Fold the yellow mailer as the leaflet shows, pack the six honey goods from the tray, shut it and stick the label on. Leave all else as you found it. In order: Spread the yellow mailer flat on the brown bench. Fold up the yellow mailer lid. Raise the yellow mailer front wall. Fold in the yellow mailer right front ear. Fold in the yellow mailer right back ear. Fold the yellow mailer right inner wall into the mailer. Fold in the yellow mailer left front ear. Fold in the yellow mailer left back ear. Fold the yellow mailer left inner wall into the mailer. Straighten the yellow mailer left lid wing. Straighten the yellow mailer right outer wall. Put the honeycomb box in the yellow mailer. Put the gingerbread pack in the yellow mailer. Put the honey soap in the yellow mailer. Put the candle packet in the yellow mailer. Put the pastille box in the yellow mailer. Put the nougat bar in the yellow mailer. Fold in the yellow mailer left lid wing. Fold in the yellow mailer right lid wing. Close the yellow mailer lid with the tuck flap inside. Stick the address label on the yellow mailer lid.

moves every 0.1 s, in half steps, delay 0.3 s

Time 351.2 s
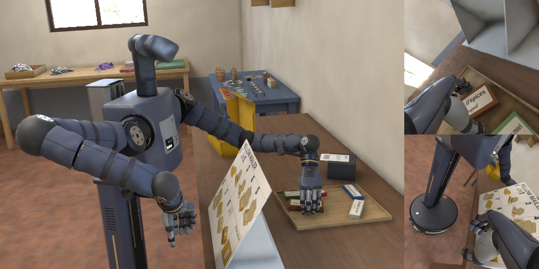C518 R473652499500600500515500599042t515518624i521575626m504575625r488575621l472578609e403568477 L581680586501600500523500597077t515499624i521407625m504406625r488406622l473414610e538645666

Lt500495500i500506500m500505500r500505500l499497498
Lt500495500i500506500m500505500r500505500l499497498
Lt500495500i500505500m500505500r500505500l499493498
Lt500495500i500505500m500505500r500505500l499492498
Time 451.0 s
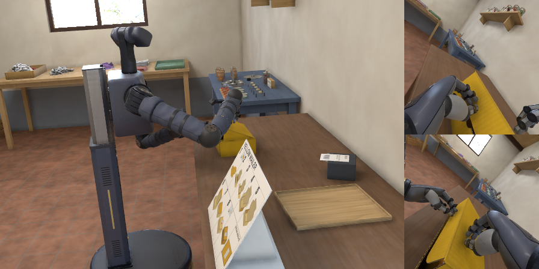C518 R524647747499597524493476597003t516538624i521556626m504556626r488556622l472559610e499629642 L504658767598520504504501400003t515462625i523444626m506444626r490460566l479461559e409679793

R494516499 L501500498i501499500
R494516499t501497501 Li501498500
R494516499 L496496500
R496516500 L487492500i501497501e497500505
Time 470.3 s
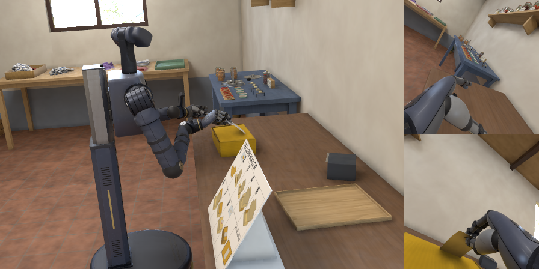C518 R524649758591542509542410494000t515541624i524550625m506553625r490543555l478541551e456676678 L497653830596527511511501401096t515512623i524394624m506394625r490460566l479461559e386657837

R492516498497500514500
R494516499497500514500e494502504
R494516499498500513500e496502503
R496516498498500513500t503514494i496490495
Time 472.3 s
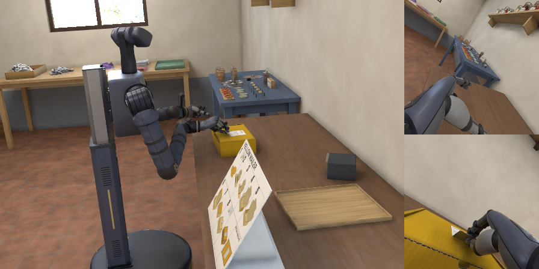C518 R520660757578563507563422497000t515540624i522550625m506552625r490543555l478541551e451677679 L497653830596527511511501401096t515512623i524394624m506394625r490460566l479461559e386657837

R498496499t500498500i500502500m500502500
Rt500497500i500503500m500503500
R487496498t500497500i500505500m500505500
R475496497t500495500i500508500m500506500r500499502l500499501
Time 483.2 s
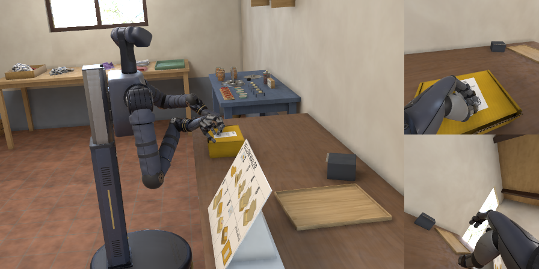C518 R508643694569553450543415469073t515503624i524590625m507591625r490540566l479539560e437679661 L508661756506580441400503495003t515462624i523444625m507445625r490460566l479461559e434639848

L499484506m500499501
R500500500 L499468515
L500460527m500501500
L501462538m500501499
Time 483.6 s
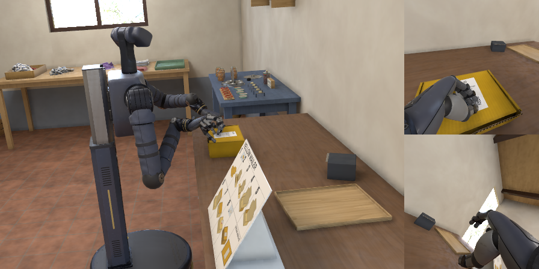C518 R509643694569553450543415469073t515503624i524590625m507591625r490540566l479539560e437679661 L508660756505580441400502495003t515462624i523444625m506443626r490460566l479461559e434638849

L504468542e484460528
L506476538
L505486527
L501494512
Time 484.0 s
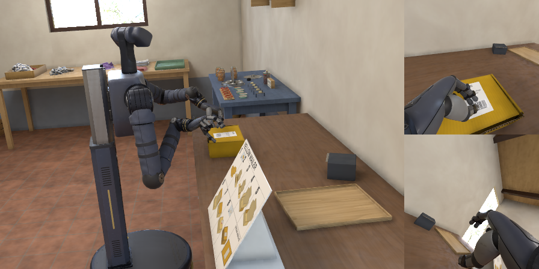C518 R509643694569553450543415469073t515503624i524590625m507591625r490540566l479539560e437679661 L508652764505580441400502495003t515462624i523444625m506444625r490460566l479461559e432631854

hold
hold
L500500500
Rt500492500i500508500m500508500 L500498509t500509500i500492500m500491500
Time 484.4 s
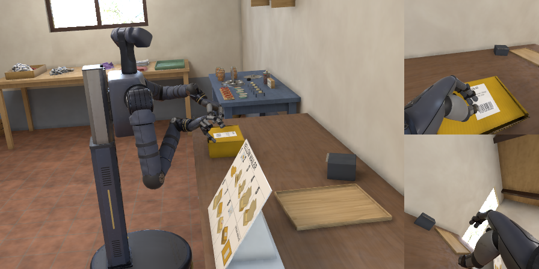C518 R509643694569553450543415469073t515503624i524590625m507591625r490540566l479539560e437679661 L509650767505580441400502495003t515462624i523444625m506444625r490460566l479461559e430628855

Rt500485498i500514499m500516500 L502492523t500517500i500483500m500483500
Ri500513499 L504488542t500524500i500477500m500478500
Rt500492499 L505484558t500527500i500474500m500475500
Ri500503500 L504482569t500528500i500473500m500473500
L504480575t500524499i500477500m500472500
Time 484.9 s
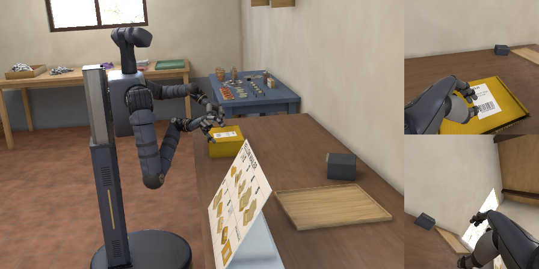C518 R509643694569553450543415469094t515493624i524601625m507602626r490540566l479539560e437679661 L509649771505580441400502495025t515473625i523433625m506432625r490460566l479461559e427625857

L505480578t500518498m500481500
L505478580i500492498
L504478580
L504480580
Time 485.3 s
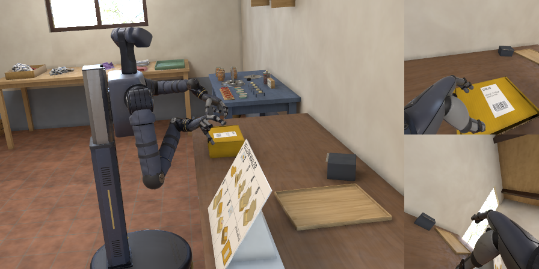C518 R509643694569553450543415469096t515488623i524606624m507606625r490540566l479539560e437679661 L510645786505580441400502495092t515506624i524399626m506399626r490460566l479461559e418618862

L504482573
L504484564
L502488550
L502490537
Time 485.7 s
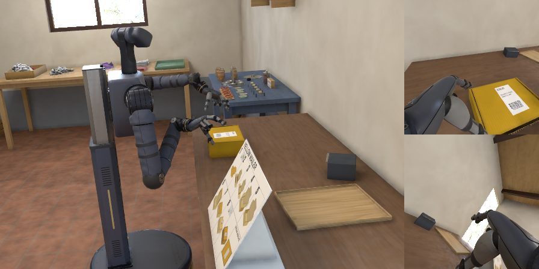C518 R509643694569553450543415469096t515488623i524606624m507606625r490540566l479539560e437679661 L511641803505580441400502495096t515512623i523399626m506394626r490460566l479461559e411612864

L501494525
L501496516
L500498509
hold
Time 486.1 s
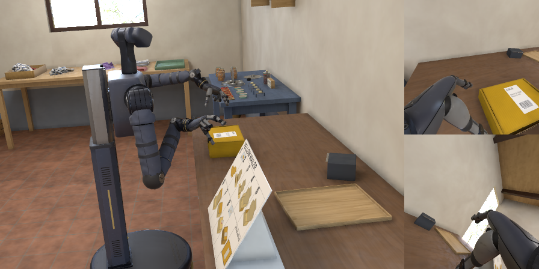C518 R509643694569553450543415469096t515488623i524606624m507606625r490540566l479539560e437679661 L512638813505580441400502495096t515512623i523399626m506394626r490460566l479461559e408611864

hold
hold
hold
hold
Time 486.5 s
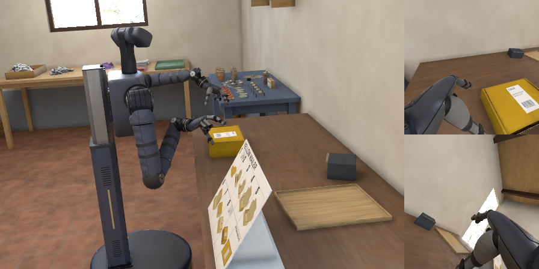C518 R509643694569553450543415469096t515488623i524606624m507606625r490540566l479539560e437679661 L512638815505580441400502495096t515512623i523399626m506394626r490460566l479461559e408611864

hold
hold
hold
hold
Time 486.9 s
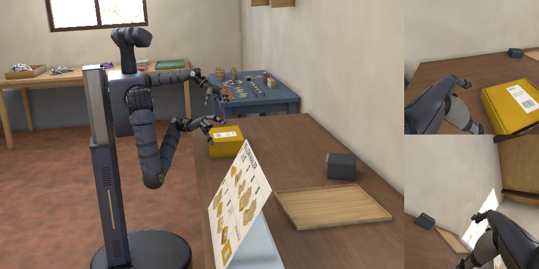C518 R509643694569553450543415469096t515488623i524606624m507606625r490540566l479539560e437679661 L512638815505580441400502495096t515512623i523399626m506394626r490460566l479461559e408611864

hold
hold
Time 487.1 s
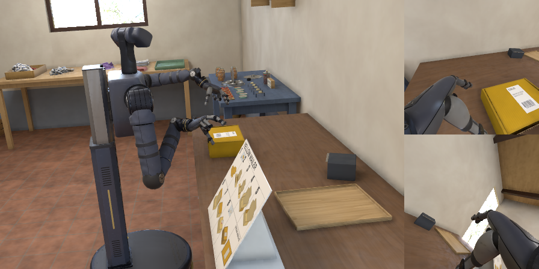C518 R509643694569553450543415469096t515488623i524606624m507606625r490540566l479539560e437679661 L512638815505580441400502495096t515512623i523399626m506394626r490460566l479461559e408611864

hold
hold
hold
hold
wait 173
done
